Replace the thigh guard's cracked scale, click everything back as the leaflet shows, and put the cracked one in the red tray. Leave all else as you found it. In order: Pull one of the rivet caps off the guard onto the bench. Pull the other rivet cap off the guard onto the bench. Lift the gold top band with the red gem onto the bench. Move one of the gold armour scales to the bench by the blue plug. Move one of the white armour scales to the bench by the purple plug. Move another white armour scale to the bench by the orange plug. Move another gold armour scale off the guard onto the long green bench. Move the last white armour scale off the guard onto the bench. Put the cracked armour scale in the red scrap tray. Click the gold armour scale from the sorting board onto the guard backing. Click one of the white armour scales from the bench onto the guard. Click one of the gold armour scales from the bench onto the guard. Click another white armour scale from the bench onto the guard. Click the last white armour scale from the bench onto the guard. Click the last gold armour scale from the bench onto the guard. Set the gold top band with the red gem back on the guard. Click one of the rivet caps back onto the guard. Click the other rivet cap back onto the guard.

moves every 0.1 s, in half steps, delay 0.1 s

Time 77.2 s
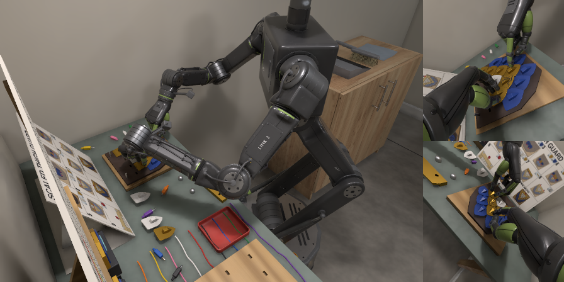C539 R447680484499600497443497418000t533578594i529610621m505540564r490537559l478538555e505653563 L435678446506599511560505420007t515466625i524444626m506443626r490459566l478461560e511649392

L502506500t501491497i499503499m500505498r500500499l501500499
L502510500t501485495i499506497m500509497r500500497l501500497
Lt502479492i498508495m500511495
L502504502m499510495r500500497
L502502502i498509496m499511495r500500497l501499497
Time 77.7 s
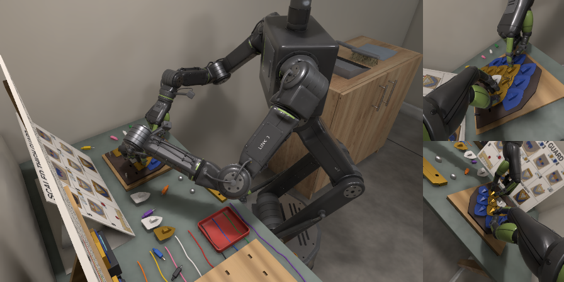C539 R447680484499600497443497418000t533578594i529610621m505540564r490537559l478538555e505653563 L435678446506599511560505420005t515464625i524445625m507444626r490460563l479461557e511649393

Li498509497
Lr500500497
Lr500500497l500500498
hold
L502500502r500499497l500500498
L502498502
